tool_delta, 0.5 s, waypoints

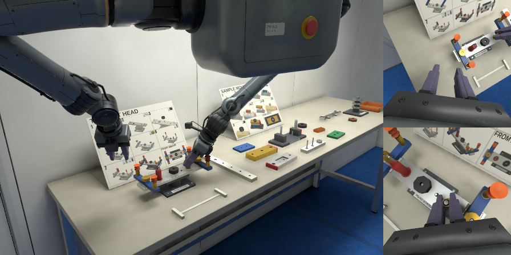R -31 536 1101, -58 81 7, 12 0 99, 14. L -241 392 878, -2 86 51, 100 0 4, 34. Base. Camera 618, -1 33 94, 100 3 0

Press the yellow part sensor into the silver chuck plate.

R500500500500500499512 L500500499500500500500 B500500500
